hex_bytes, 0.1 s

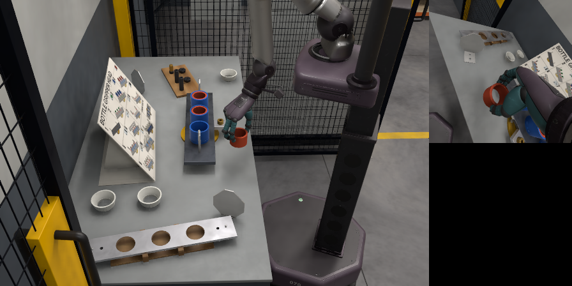R 84 885 1127, 0 100 -1, -78 0 -63, 53, tips 15 9 124, 24 77 125, 6 78 125, -10 43 56, -22 41 51. Base. Camera 1033, 0 63 77, 100 0 0

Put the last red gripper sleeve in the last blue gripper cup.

77F81A7937FD80186A99D800800800800800800800800800800800800800800800800800800
